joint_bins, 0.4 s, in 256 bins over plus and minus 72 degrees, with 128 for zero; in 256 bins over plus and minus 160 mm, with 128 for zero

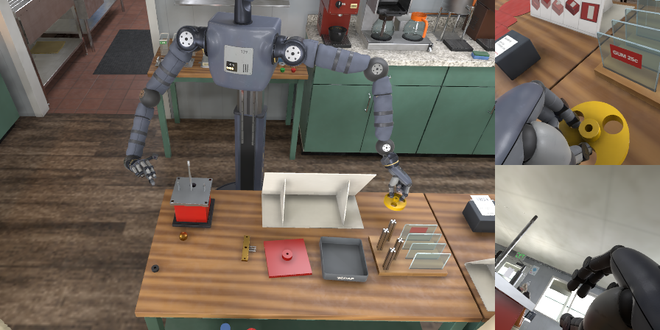R joints 21 36 -48 44 13 78 35, 539 -252 932, 64 73 -24, 16 18 97, 26, tips 15 26 124, 24 68 125, 7 67 125, -10 40 66, -21 40 59. L joints 12 88 -74 74 3 -18 163, 323 734 874, 33 -7 -94, -21 -98 0, 3, tips 15 -34 124, 16 -61 125, 7 -45 63, -10 -42 56, -22 -42 51. Torso joints 843. Base. Camera 1554 405 2000, -74 -18 -65, -25 97 1

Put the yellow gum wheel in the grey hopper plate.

128 128 128 128 128 128 128 71 128 128 128 128 128 128 128 128 128 128 128 128 128 128 128 128 131 128 129 129 129 127 0 128 128 128 128 128 128 128 128 128 128 128 128 128 128 128 128 128 128 128
